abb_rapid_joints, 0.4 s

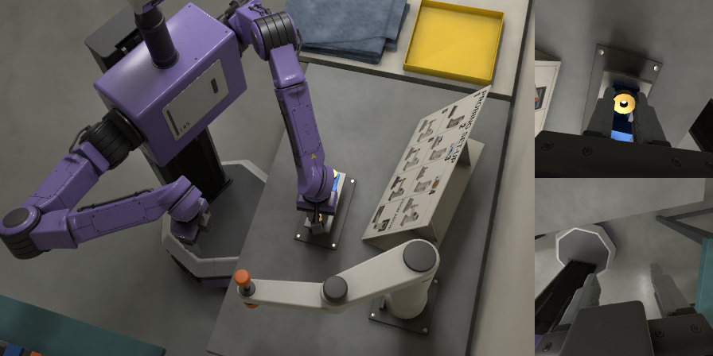R joints 140 68 59 131 -31 -111 69, 369 -240 1050, 0 0 -100, 42 -91 0, 68. L joints 136 -16 23 86 8 -56 167, 511 19 920, 0 0 -100, -86 -51 0, 26. Torso joints 736. Base. Camera 950 -423 2361, -38 27 -89, 73 68 -10
T_ROB_R: MoveAbsJ [139.7,68.5,58.5,130.5,-31.2,-111.1,68.7], vmax, fine, tool0;
T_ROB_R: g_MoveTo 67.5;
T_ROB_L: MoveAbsJ [136.2,-15.9,22.6,86.3,8.3,-56.1,167.1], vmax, fine, tool0;
T_ROB_L: g_MoveTo 26.2;
Set_torso [735.7];
Set_base [0.0,0.0,0.0];

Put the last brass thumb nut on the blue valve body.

T_ROB_R: MoveAbsJ [139.6,68.4,58.5,130.5,-31.3,-111.1,68.7], vmax, fine, tool0;
T_ROB_L: MoveAbsJ [133.5,-10.6,27.3,86.2,-1.3,-57.3,142.6], vmax, fine, tool0;
T_ROB_L: g_MoveTo 0.0;
